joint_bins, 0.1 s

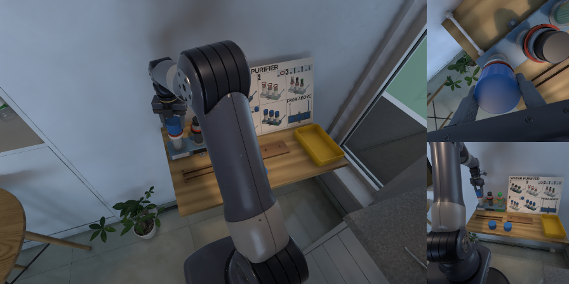R joints -12 44 67 0 69 -147, 587 108 165, 1 0 -100, -36 -93 0, 57. Torso joints 547. Base. Head -17 50. Camera 15 131 719, 62 -19 -76, -30 -95 0

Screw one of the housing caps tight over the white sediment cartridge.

128 128 128 128 128 143 124 128 128 128 128 128 128
